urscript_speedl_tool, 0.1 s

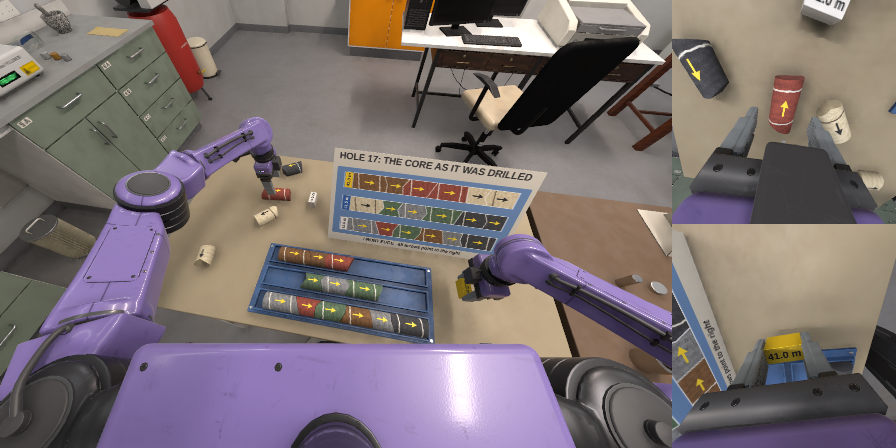R 354 608 164, 0 100 0, -7 0 -100, 46. L -226 616 545, 0 100 0, -7 0 -100, 72. Base. Head 0 59. Camera 694, 0 86 52, 100 0 0

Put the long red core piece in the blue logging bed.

speedl(in_tool([0.000, 0.000, 0.000, 0.00, 0.00, 0.00]), a=5) # right
rq_move(162) # right
speedl(in_tool([0.010, -0.001, 0.101, 0.00, 0.00, 0.00]), a=5) # left
rq_move(60) # left
set_base([0.000, 0.000, 0.00])
set_head([0.00, 0.00])
